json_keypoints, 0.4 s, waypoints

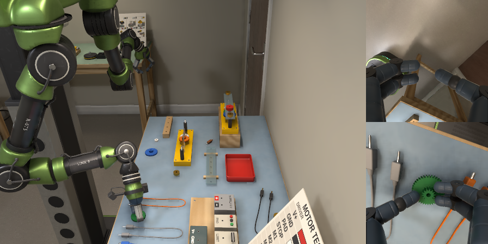R 240 -232 6, 0 -1 -100, -37 93 -1, 20, tips 0 -19 129, 12 18 131, -12 18 131. L 99 759 141, 0 0 -100, 85 53 0, 22, tips 0 20 130, 12 -19 130, -12 -19 131. Base. Camera 499 -1005 851, -9 85 -51, 100 7 -5
{"right": {"points": [240.6, -231.4, 126.3, 247.9, -251.0, 6.5, 233.0, -213.9, 6.2], "thumb": [0.0, -18.9, 129.0], "index": [11.5, 18.1, 130.9], "middle": [-11.5, 18.1, 130.7]}, "left": {"points": [99.3, 759.4, 261.3, 117.3, 770.1, 141.3, 81.7, 747.9, 141.3], "thumb": [0.0, 20.2, 129.6], "index": [11.5, -18.6, 130.2], "middle": [-11.5, -19.0, 130.6]}, "base": [0.0, 0.0, 0.000]}

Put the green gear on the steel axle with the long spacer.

{"right": {"points": [240.0, -231.5, 125.7, 244.7, -244.5, 5.8, 234.9, -220.3, 5.7], "thumb": [0.0, -11.3, 129.4], "index": [11.5, 10.1, 130.9], "middle": [-11.5, 10.0, 130.8]}, "left": {"points": [99.5, 759.3, 261.5, 117.5, 770.1, 141.5, 81.6, 747.8, 141.5], "thumb": [0.0, 20.3, 129.5], "index": [11.5, -18.7, 130.2], "middle": [-11.5, -19.1, 130.5]}}
